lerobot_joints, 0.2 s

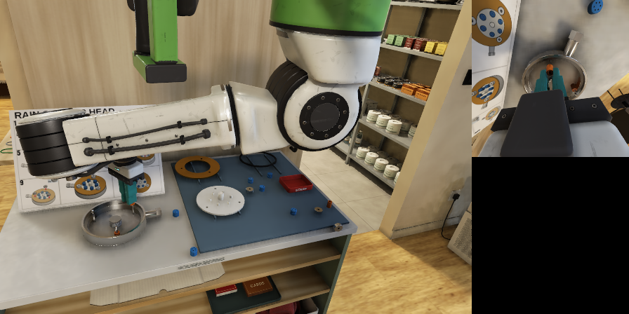R joints -72 78 106 84 -80 -73 45, 772 219 920, 0 0 -100, -88 -48 0, 12. Torso joints 533. Base. Camera -5 287 1463, 78 -41 -47, -43 -90 7
{"j1.pos": -71.6, "j2.pos": 78.2, "j3.pos": 106.3, "j4.pos": 84.2, "j5.pos": -79.6, "j6.pos": -72.7, "j7.pos": 45.4, "grip.pos": 13, "t1.pos": 533.1, "forward.pos": 0.0, "left.pos": 0.0, "turn_left.pos": 0.0}

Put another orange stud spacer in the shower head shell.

{"j1.pos": -71.4, "j2.pos": 77.3, "j3.pos": 106.7, "j4.pos": 83.2, "j5.pos": -78.9, "j6.pos": -72.1, "j7.pos": 45.7, "grip.pos": 9, "t1.pos": 533.0, "forward.pos": 0.0, "left.pos": 0.0, "turn_left.pos": 0.0}
